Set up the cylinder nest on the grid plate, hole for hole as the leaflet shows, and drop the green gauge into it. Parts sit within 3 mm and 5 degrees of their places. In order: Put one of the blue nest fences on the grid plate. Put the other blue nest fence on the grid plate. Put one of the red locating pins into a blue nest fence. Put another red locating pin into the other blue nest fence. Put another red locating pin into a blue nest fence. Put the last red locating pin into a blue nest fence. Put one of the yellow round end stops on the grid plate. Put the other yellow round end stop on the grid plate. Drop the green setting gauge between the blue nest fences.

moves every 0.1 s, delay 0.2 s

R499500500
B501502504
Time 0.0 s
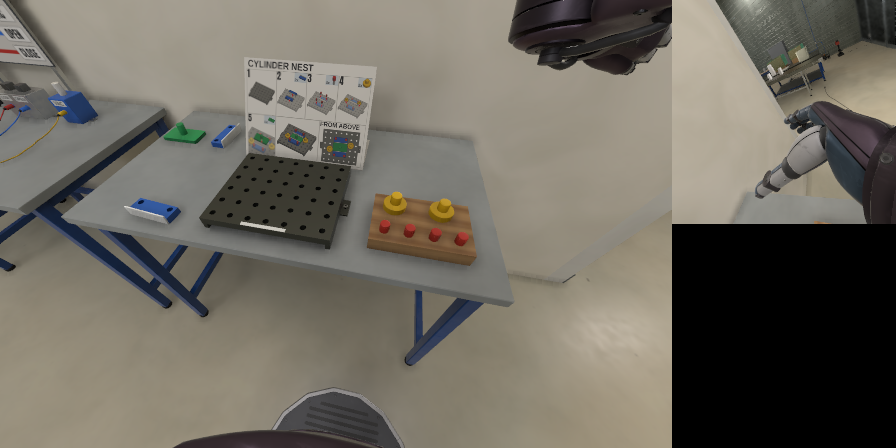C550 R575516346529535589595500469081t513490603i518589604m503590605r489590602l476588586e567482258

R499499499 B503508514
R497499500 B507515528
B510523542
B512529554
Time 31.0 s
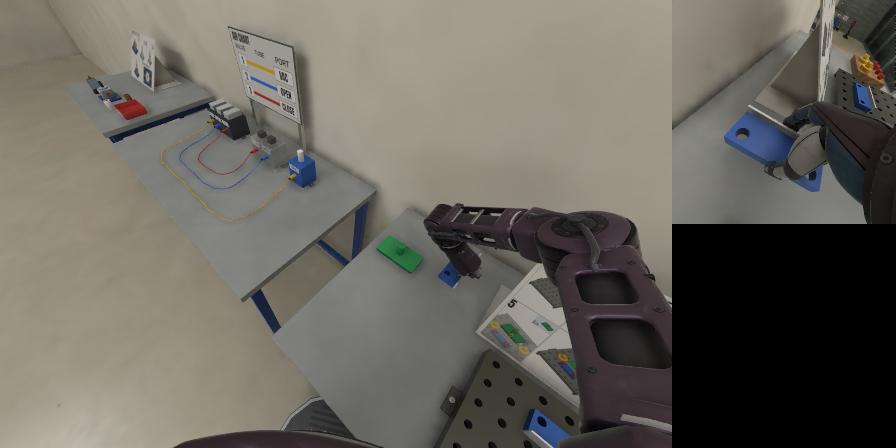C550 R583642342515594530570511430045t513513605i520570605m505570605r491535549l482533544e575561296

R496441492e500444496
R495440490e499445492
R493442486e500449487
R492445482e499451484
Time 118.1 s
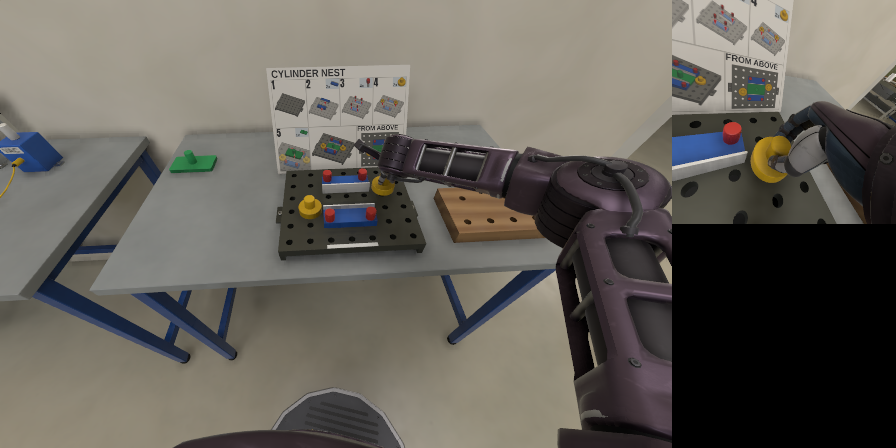C550 R529600380480594528563491577021t512520604i520554606m505554606r491536547l482535543e568545301

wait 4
R500500500501500499500
R500500500502500498500
R500501500
R499502499
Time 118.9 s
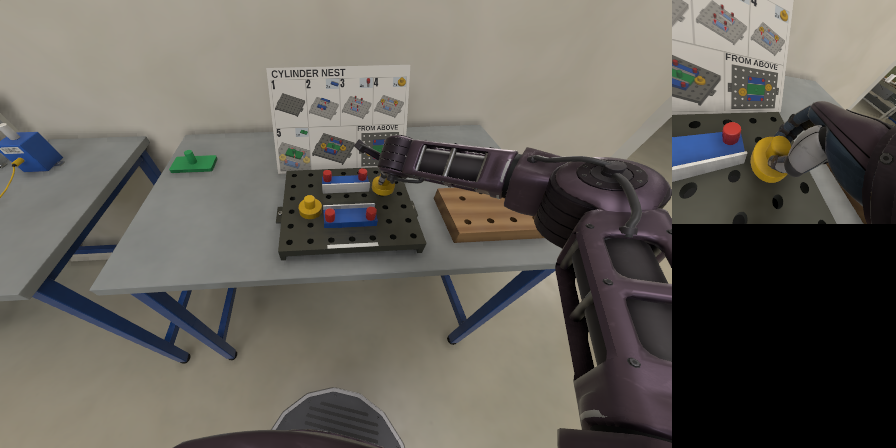C550 R529600380481594528563490577021t512520604i520554606m505554606r491536547l482535543e568546301

R499504499
R498504499
R499504500
R499504499
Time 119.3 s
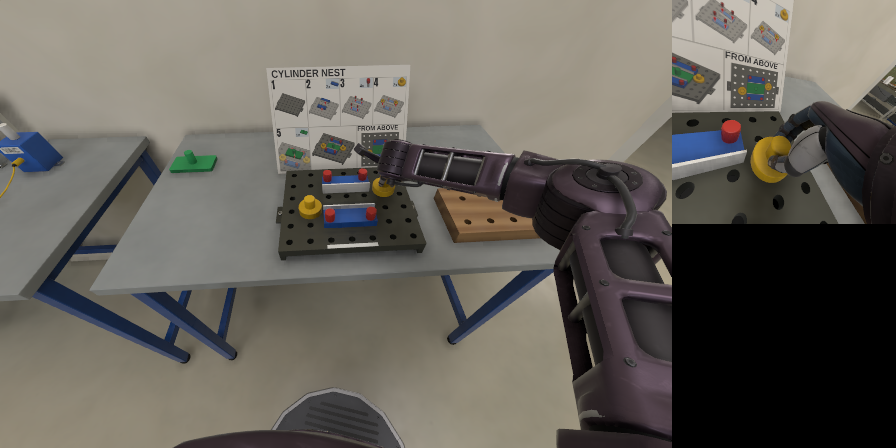C550 R530602380482594529563489577021t512520604i520554606m505554606r491536547l482535543e568546301

R499504499
R499505499
R499505499
R499505499
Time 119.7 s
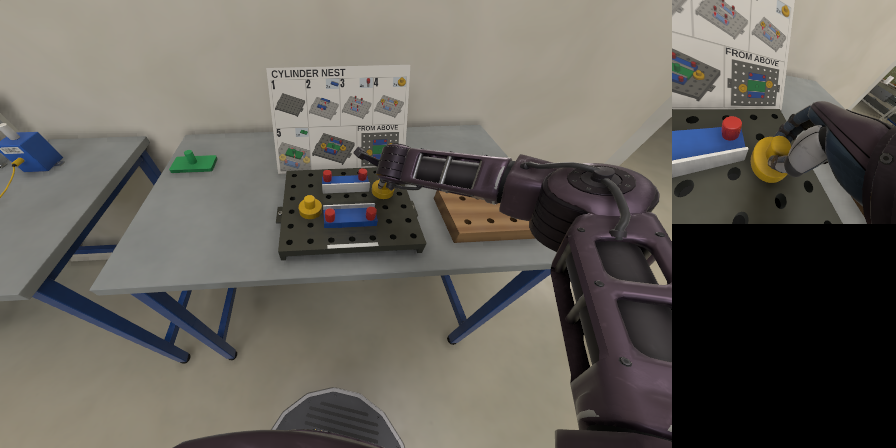C550 R530603381482594529563488577021t512520604i520554606m505554606r491536547l482535543e568548301

R499504499
R499503499
hold
hold
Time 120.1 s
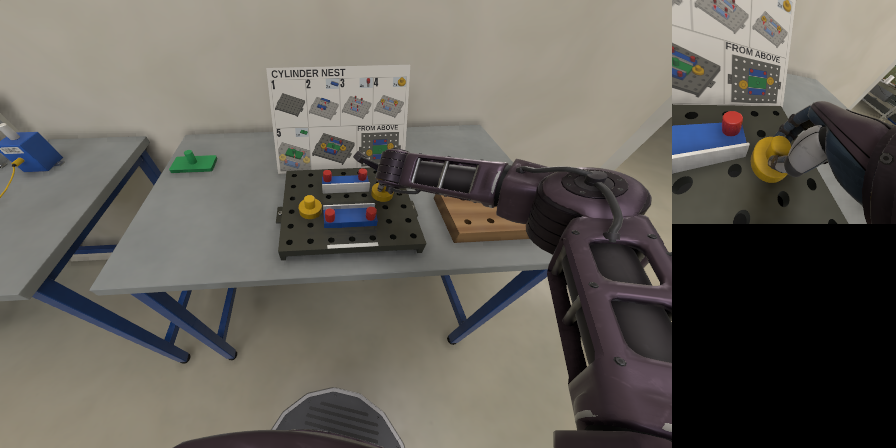C550 R530606380482594529563489577021t512520604i520554606m505554606r491536547l482535543e567549301

hold
Rt500510497i500495498m500495498
Rt500499500i500499500m500499500
R499498499t500498500i500502500m500502500
Rt500496500i499504500m500504500
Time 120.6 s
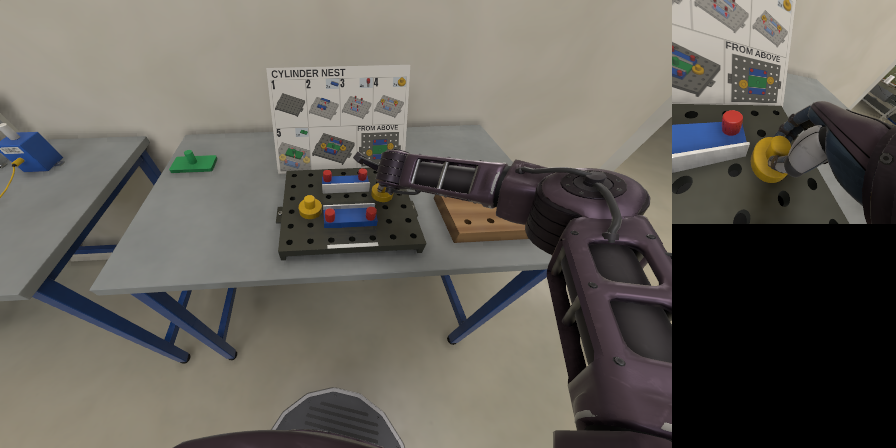C550 R530606380482594529563489577021t512520604i520554605m505554606r491536547l482535543e567549301

Rt500493500i500510500m500510500r500500501l500500501
Rt500494500m500509500r500499504l500499503
Rt501499500i500506500m500506500r500499503
Rm500501499r500499505l501499504
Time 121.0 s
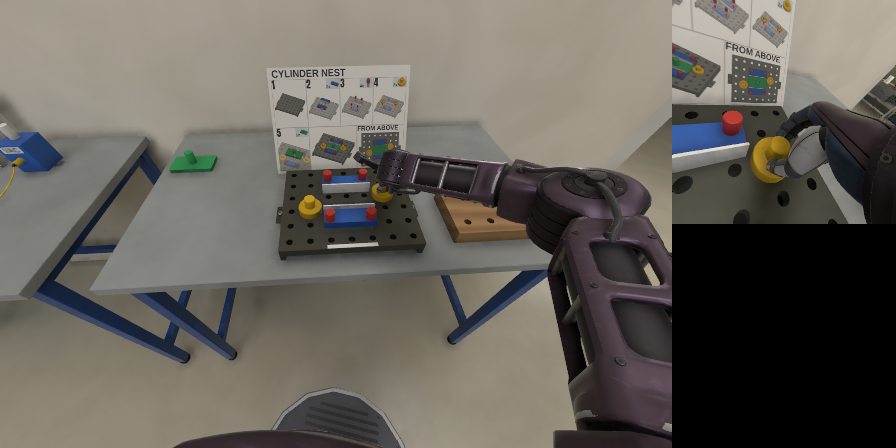C550 R530606380482594529563488577034t512514604i520561606m505561606r491536548l482535544e567549301

R499493500i500500499r500500503l501499503
R499483499t500501500r500501503l501499503
R499474493r500500502
R499469485
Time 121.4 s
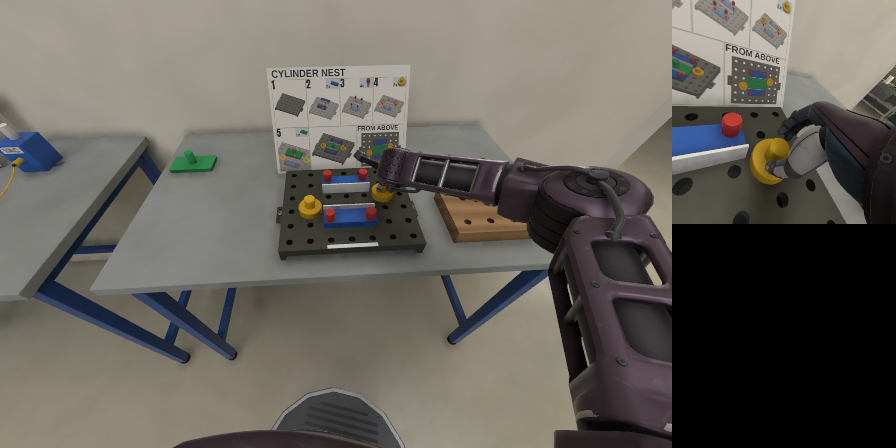C550 R530604381482594529563488577037t513515604i520564605m505564605r491535553l482533548e567549301

R500474471l500500501
R501485457r500499501e521474486
R502495449e519467484
R502499447e512464485
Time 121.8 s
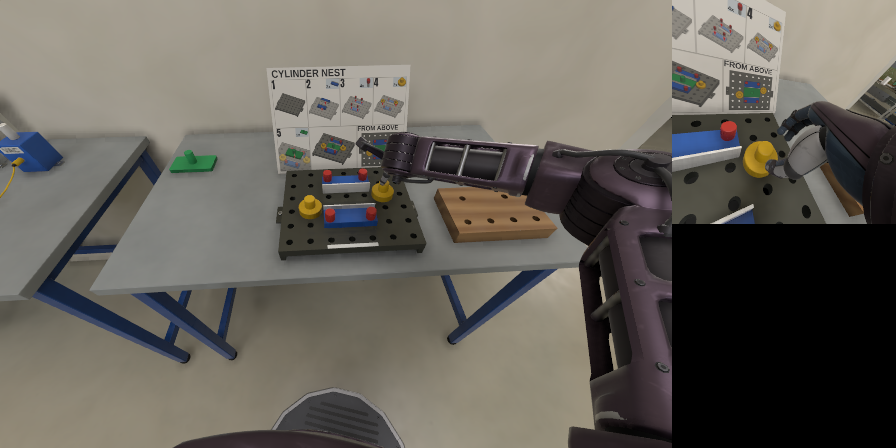C550 R530593372482594530563488577036t513515604i520564605m505564605r491535554l482533550e572542298

R501500448e511469485
R501500450e507474487
R502501460e503479490
R501501471e500482493
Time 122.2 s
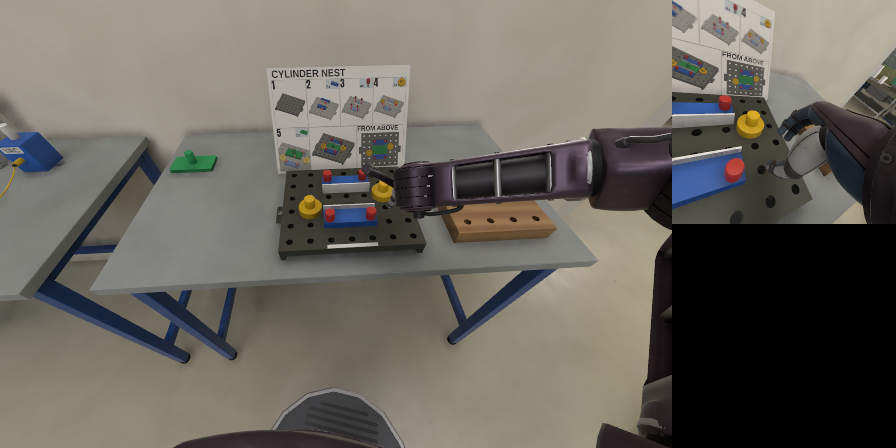C550 R531593351481593530563488577036t513515604i520564605m505564605r491534555l482533550e579529292

R499500483e498488496
R499500493e499493498
hold
hold
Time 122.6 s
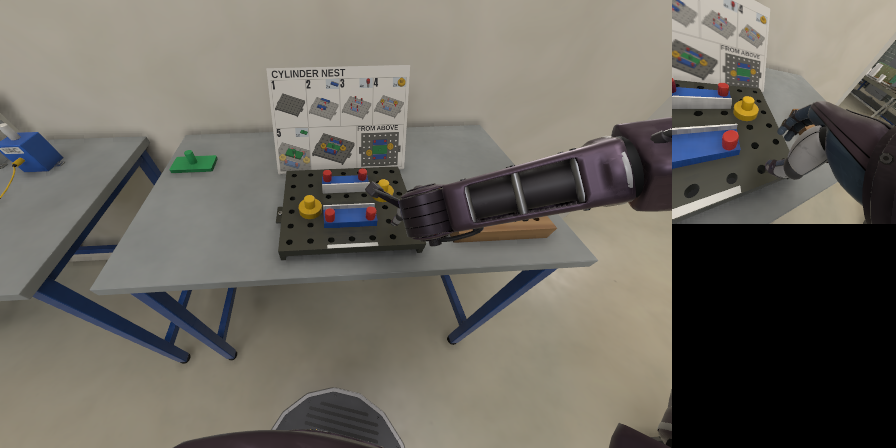C550 R531593341481594530563488577036t513515604i520564605m505564605r491534555l482533550e579521289

hold
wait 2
B502503502
B507510506
B514520512
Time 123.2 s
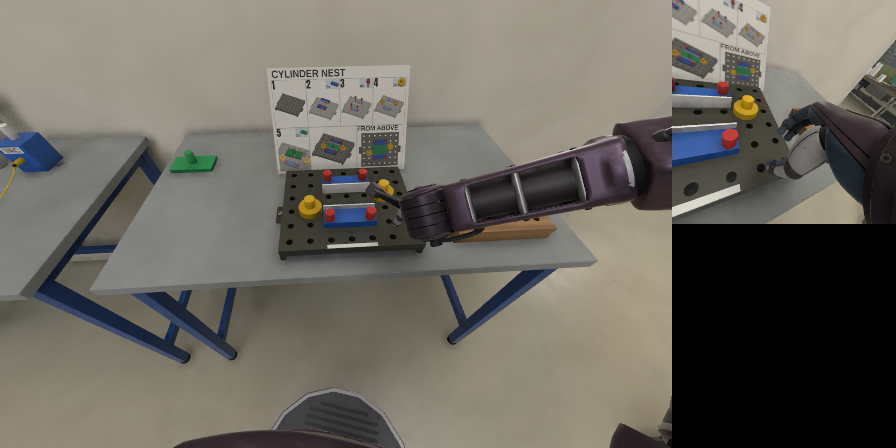C550 R532593341482594529563488577036t513515604i520564605m505564605r491534555l482533550e579521289

B520530518
B525538523
B529545527
B533550530
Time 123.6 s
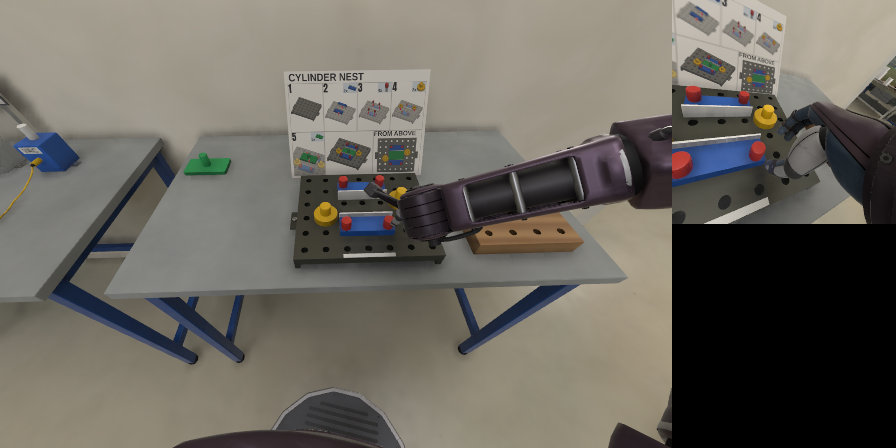C549 R531593341481594529563488577036t513515604i520564605m505564605r491534555l482533550e580521287

B535553531
B536556533
B536556533
B535554532
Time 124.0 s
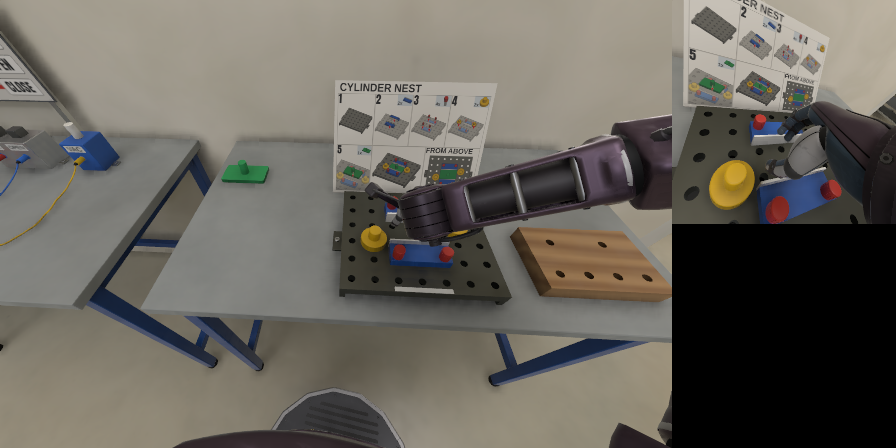C550 R531593341481594529563489577036t513515604i520564605m505564605r491534555l482533550e582521285

B533551530
R500499498 B530546528
B526539524
B521531519
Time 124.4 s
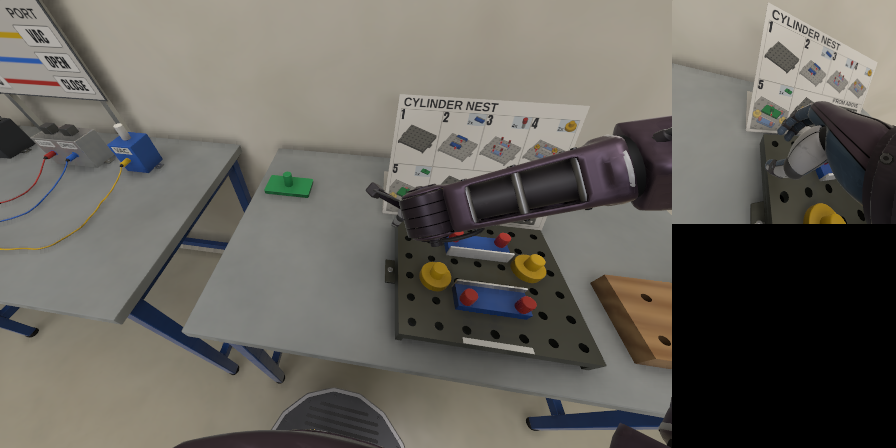C550 R532593340482594529563489577036t513515604i520564605m505564605r491534555l482533550e582521285

B515523514
B508513508
hold
hold
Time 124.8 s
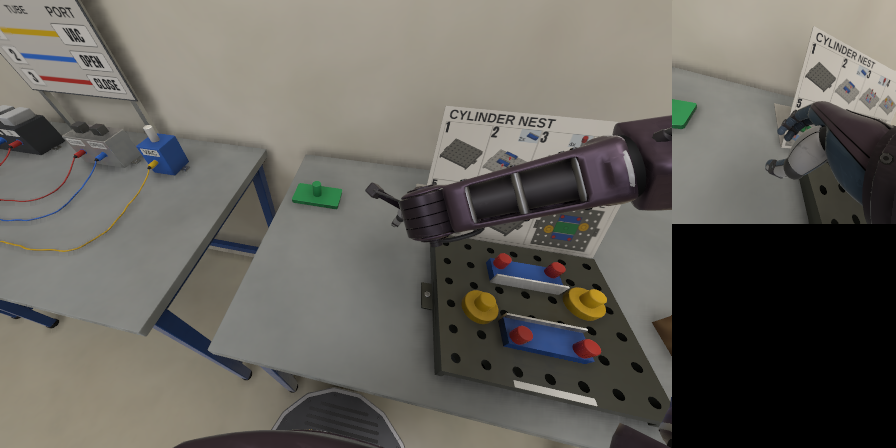C550 R532593340482594529563488577036t513515604i520564605m505564605r491534555l482533550e581521287

hold
hold
hold
hold
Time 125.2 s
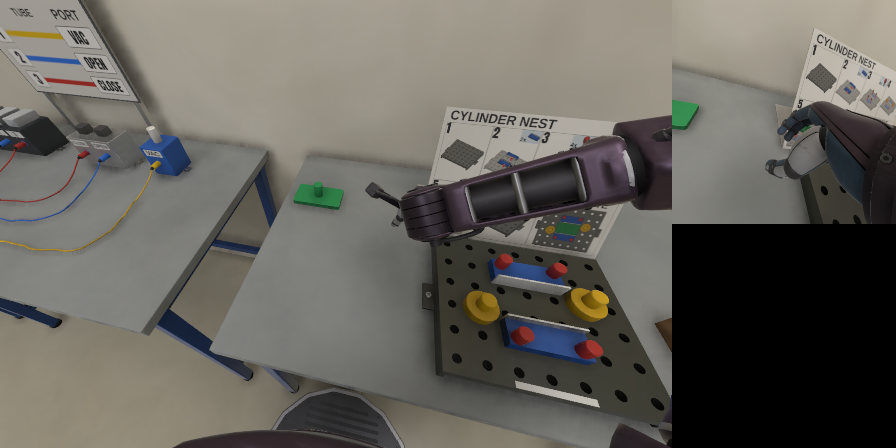C549 R532593341481594529563488577036t513515604i520564605m505564605r491534555l482533550e579521289

hold
hold
R495500490500499500500t500493500i500507500m500507500
R489500483500498500500e493492501
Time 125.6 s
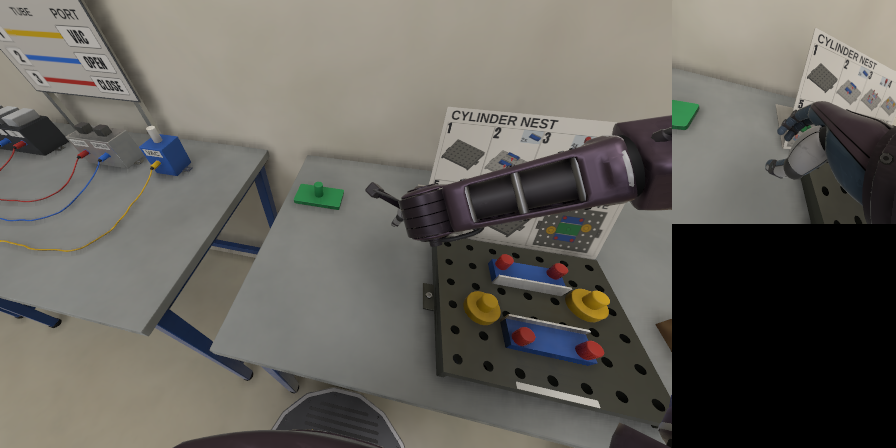C550 R532593341482594529563488577036t513515604i520564605m505564605r491534555l482533550e579521289

R475500485500496500500e478487508
R463500495500495500500e465485514
R459500513500494500500e463493516
R462500530500494500500
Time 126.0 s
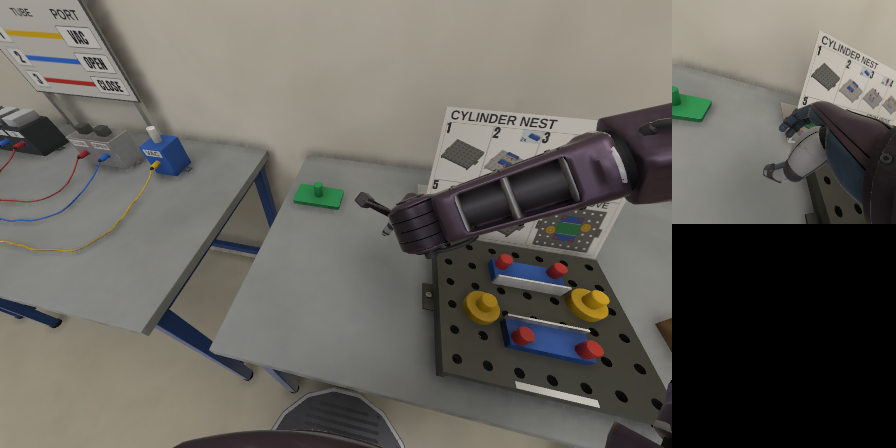C550 R525593336480594529560489579049t513508604i520571605m505570605r491534555l482533550e575518290

R466500539500493500500e479514515
R469500542501492500500e484521515
R470500543501492500500e485525515
R470499544501492501500e484527514
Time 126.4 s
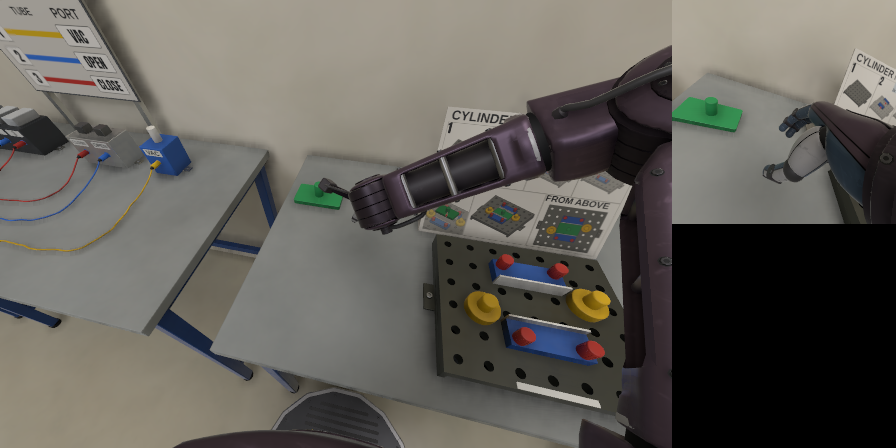C550 R510593348478594526553489584050t513508604i520571605m505570605r491534555l482533550e562518297

R471499544501493501500e482528513
R472500545501493501500
R471501545501493500500
R471503544501493500500e465527510
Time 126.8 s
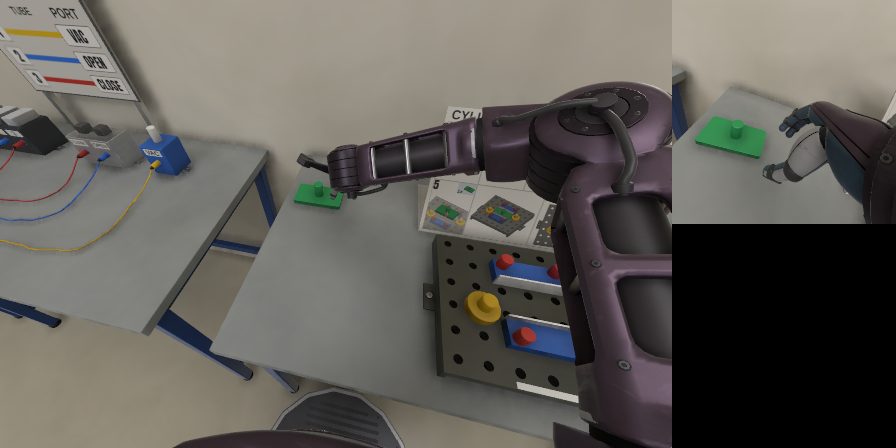C550 R497593366475594524543489589050t513508604i520571605m505570605r491534555l482533550e555529303

R474508538501494501500e469535508
R480514532501495501500e472540505
R489516519e482532502
R496515508e491520500
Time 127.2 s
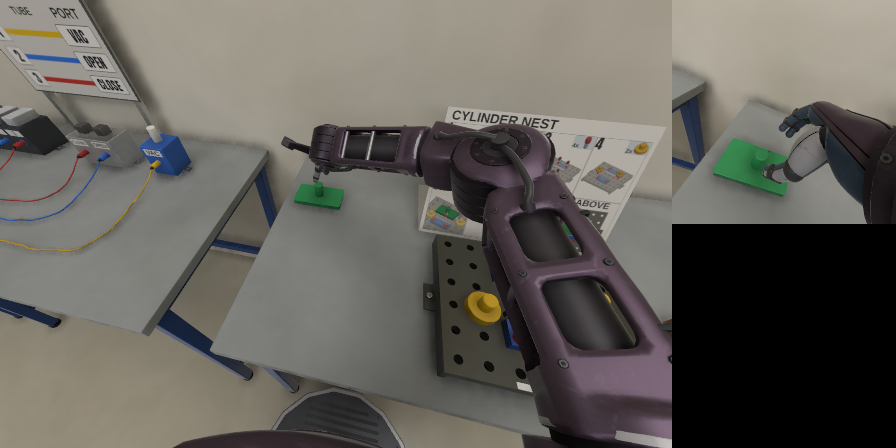C550 R486596383472594521535489593050t513508604i520571605m505570605r491534555l482533550e541540307

R500509501e498509500
Re500504500
hold
hold
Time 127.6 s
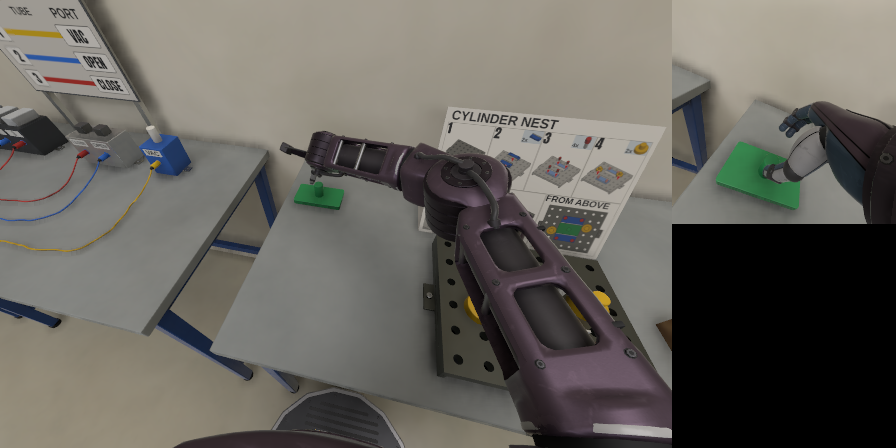C550 R484601387471593522533489594050t513508604i520571605m505570605r491534555l482533550e536549307

hold
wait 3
R501499499
R501500499
hold
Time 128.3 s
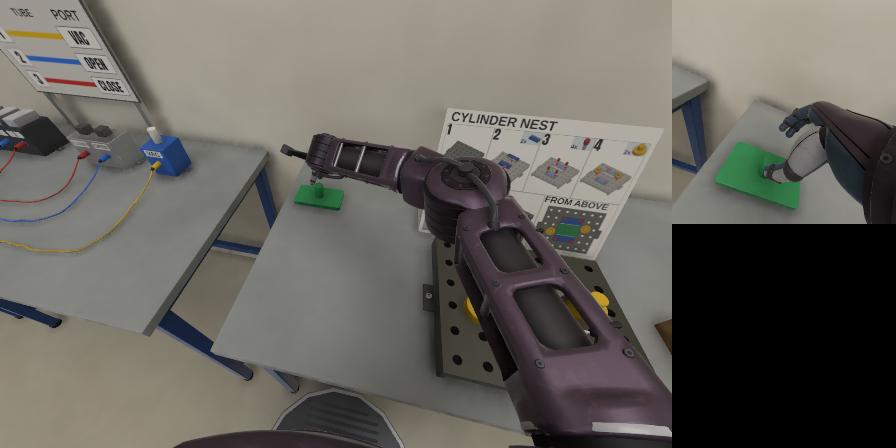C550 R484602387471593522534488593050t513508604i520571605m505570605r491534555l482533550e536550307

hold
hold
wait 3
R499509500t500506500i500494500m500495500e498511500
R499519500e498522499
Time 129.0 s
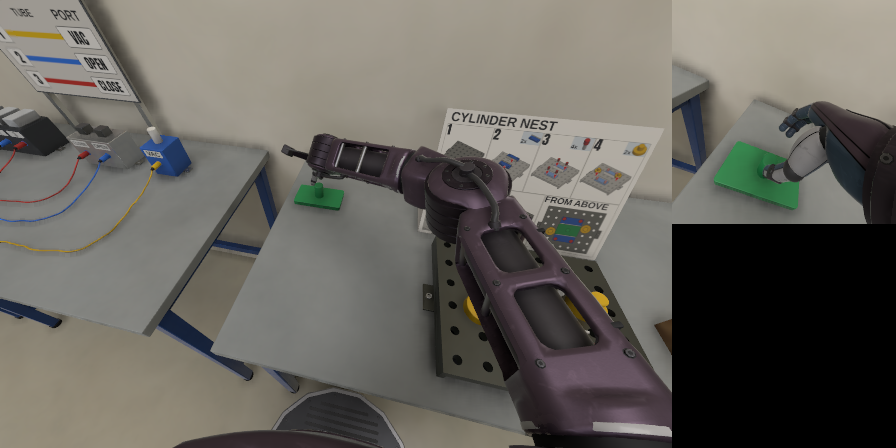C550 R485602387471593522534488593050t513508604i520571605m505570605r491534555l482533550e536550307

R499525500m500495500e497526498
R499524500t500504500i500496500m500495500e496523497
R499521499t500504500i500496500m500495500e496519497
R500515499t500504500i500496500m500495500e498515497
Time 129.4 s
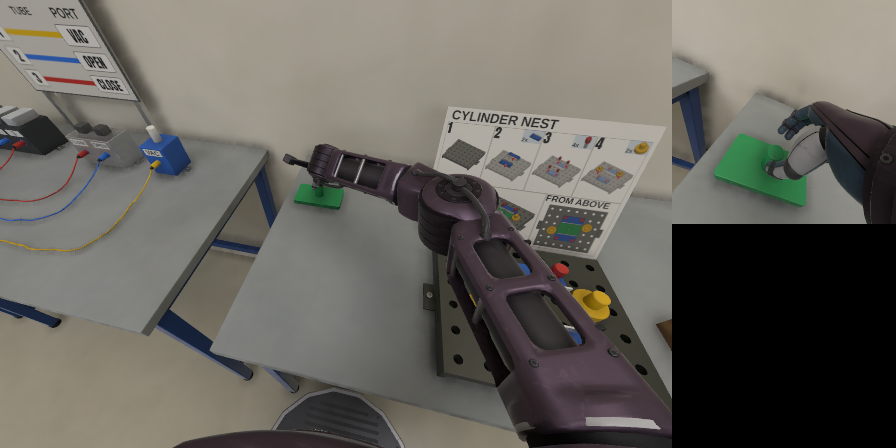C550 R485609387471593522534489594039t513513604i520565605m505565605r491534555l482533550e535556307

R500508499t500504500i500496500m500495500
Rt500504500i500496500m500495500
Rt500504500i500496500m500495500
Rt500504500i500497500m500495500
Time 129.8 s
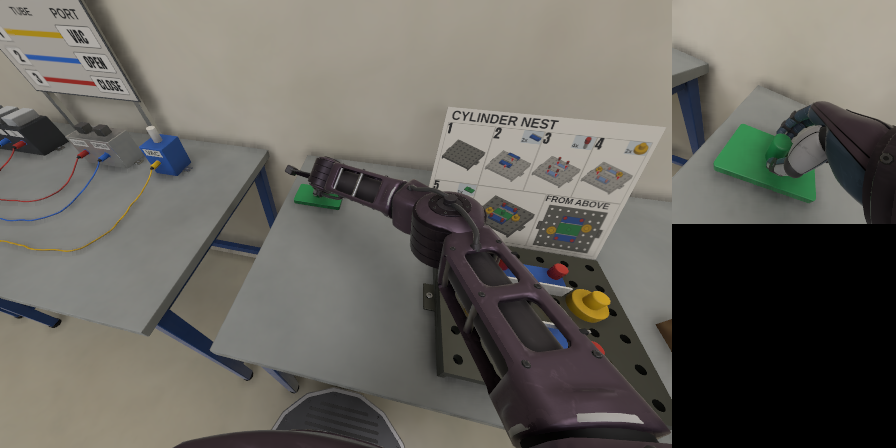C550 R485615387471593522533489594029t513518605i520560605m505559605r491534555l482533550e534563306

Rt500504500i500496500m500501500
Rt500505500m500501500
Rt499500500i500499501
Rt500508498i499497500m500494499l500500499
Rt501517495i499493498m500490497r500500498l500500498
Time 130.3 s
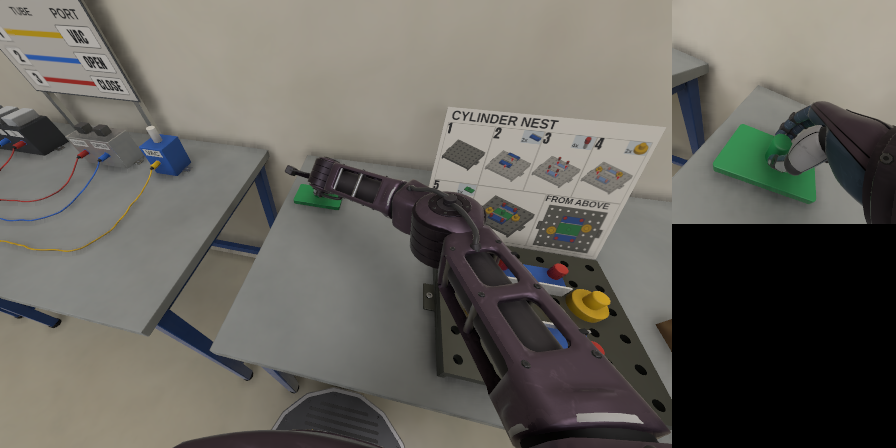C550 R485615387471593522534488594023t513522605i520557605m505557605r491534555l482533550e534563306

Rt503524491i499489496m500487495l501500498
Rt502520493i499491497m500490496r500500497l501501498
Rt502517495i499492498m500491497l501501498
Rt501516495r500500498
R500494499r500500498l500500498
R500486499r500500498e504498501
R499474499t502518494m499490496r500500498l500500498e505493502
